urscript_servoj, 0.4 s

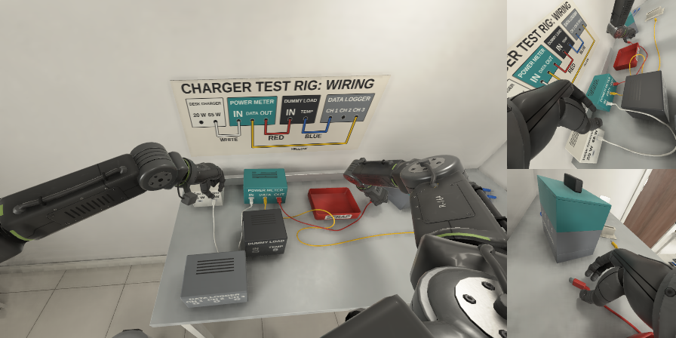R joints 71 60 -121 52 69 -67 164, 410 -676 37, 23 -33 -91, -82 -58 0, 24, tips 12 21 104, 20 57 105, 5 58 105, -8 34 56, -17 33 50. L joints 83 24 -87 102 71 -51 19, 493 -77 253, 4 -9 -100, -45 89 -10, 6, tips 13 -26 105, 13 -52 105, 5 -37 62, -8 -34 55, -18 -33 50. Torso joints 811. Base. Head -23 43. Camera 131 -35 666, 67 -28 -68, -39 -92 0
servoj([1.2424, 1.0536, -2.1085, 0.9047, 1.1979, -1.1647, 2.8576]) # right
rq_move(180) # right
set_thumb([0.012, 0.021, 0.104]) # right
set_index([0.020, 0.057, 0.105]) # right
set_middle([0.005, 0.058, 0.105]) # right
set_ring([-0.008, 0.034, 0.056]) # right
set_little([-0.017, 0.033, 0.050]) # right
servoj([1.4413, 0.4248, -1.5119, 1.7865, 1.2341, -0.8819, 0.3325]) # left
rq_move(235) # left
set_thumb([0.013, -0.026, 0.105]) # left
set_index([0.013, -0.052, 0.105]) # left
set_middle([0.005, -0.037, 0.062]) # left
set_ring([-0.008, -0.034, 0.055]) # left
set_little([-0.018, -0.033, 0.050]) # left
set_torso([0.811])
set_base([0.000, 0.000, 0.0000])
set_head([-0.4007, 0.7495])

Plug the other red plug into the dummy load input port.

servoj([1.1398, 0.9732, -2.0738, 0.7123, 1.2732, -1.0988, 2.7899]) # right
rq_move(216) # right
set_thumb([0.013, 0.027, 0.103]) # right
set_index([0.020, 0.055, 0.104]) # right
set_middle([0.005, 0.055, 0.104]) # right
set_ring([-0.008, 0.034, 0.054]) # right
set_little([-0.017, 0.033, 0.049]) # right
servoj([1.4413, 0.4253, -1.5119, 1.7875, 1.2337, -0.8820, 0.3331]) # left
rq_move(236) # left
set_thumb([0.013, -0.027, 0.105]) # left
set_index([0.013, -0.053, 0.105]) # left
set_ring([-0.009, -0.034, 0.055]) # left
set_base([0.000, 0.000, 0.0001])
set_head([-0.3995, 0.7511])
